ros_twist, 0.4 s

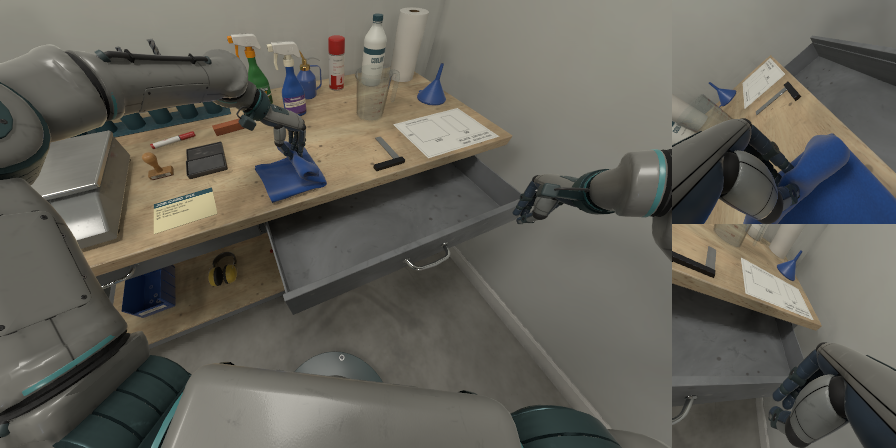R 458 -357 230, 0 -1 -100, 98 -18 0, 5, tips 15 38 122, 21 58 122, 4 58 123, -12 58 120, -27 60 108. L 618 168 228, 0 -1 -100, -52 85 -1, 5, tips 15 -36 122, 21 -58 122, 2 -54 125, -13 -51 120, -28 -52 107. Camera 123 8 609, 58 6 -81, 10 -100 0

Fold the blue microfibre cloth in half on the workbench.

right_twist: {linear: {x: 0.000, y: 0.000, z: 0.000}, angular: {x: 0.00, y: 0.00, z: 0.00}}
right_gripper: {position: 0.005}
right_thumb: {thumb_x: 0.000, thumb_y: 0.000, thumb_z: 0.000}
right_index: {index_x: 0.000, index_y: 0.000, index_z: 0.000}
right_middle: {middle_x: 0.000, middle_y: 0.000, middle_z: 0.000}
right_ring: {ring_x: 0.000, ring_y: 0.000, ring_z: 0.000}
right_little: {little_x: 0.000, little_y: 0.000, little_z: 0.000}
left_twist: {linear: {x: -0.009, y: 0.014, z: -0.013}, angular: {x: 0.00, y: 0.00, z: 0.00}}
left_gripper: {position: 0.000}
left_thumb: {thumb_x: 0.000, thumb_y: 0.000, thumb_z: 0.000}
left_index: {index_x: 0.000, index_y: 0.000, index_z: 0.000}
left_middle: {middle_x: 0.000, middle_y: 0.000, middle_z: 0.000}
left_ring: {ring_x: 0.000, ring_y: 0.000, ring_z: 0.000}
left_little: {little_x: 0.000, little_y: 0.000, little_z: 0.000}
